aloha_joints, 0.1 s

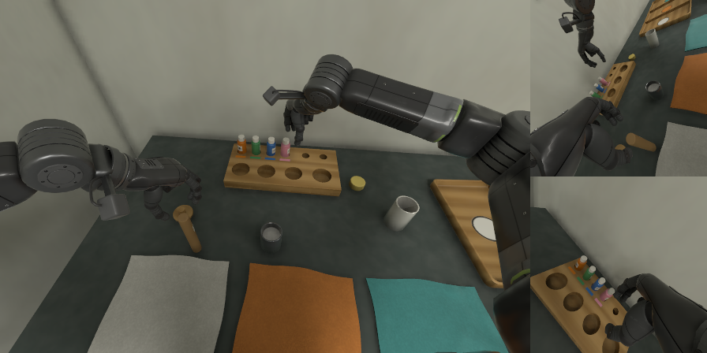R joints 86 44 -80 96 56 -73 55, 579 -197 193, 1 0 -100, 100 0 1, 46, tips 15 16 124, 24 77 125, 6 77 126, -10 40 66, -22 39 59. L joints 85 52 -81 123 79 -59 15, 399 96 191, 0 -1 -100, -54 84 0, 48, tips 15 -15 124, 24 -78 125, 6 -78 125, -10 -40 66, -21 -39 60. Torso joints 302. Base. Head -11 46. Camera 88 -16 592, 66 -14 -74, -20 -98 1
[1.488, 0.915, -1.420, 2.151, 1.387, -1.025, 0.265, 0.50, 0.015, -0.015, 0.124, 0.024, -0.078, 0.125, 0.006, -0.078, 0.125, -0.010, -0.040, 0.066, -0.021, -0.039, 0.060, 1.496, 0.764, -1.404, 1.677, 0.973, -1.271, 0.958, 0.48, 0.015, 0.016, 0.124, 0.024, 0.077, 0.125, 0.006, 0.077, 0.126, -0.010, 0.040, 0.066, -0.022, 0.039, 0.059, 0.302, 0.000, 0.000, 0.000, -0.200, 0.800]

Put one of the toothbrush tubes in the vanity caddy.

[1.474, 0.917, -1.429, 2.153, 1.370, -1.015, 0.266, 0.50, 0.015, -0.016, 0.124, 0.024, -0.078, 0.125, 0.006, -0.078, 0.126, -0.010, -0.040, 0.067, -0.021, -0.039, 0.060, 1.490, 0.914, -1.384, 1.846, 1.032, -1.257, 0.898, 0.48, 0.015, 0.016, 0.124, 0.024, 0.076, 0.125, 0.006, 0.078, 0.125, -0.010, 0.040, 0.065, -0.021, 0.039, 0.059, 0.303, 0.000, 0.000, 0.000, -0.199, 0.800]
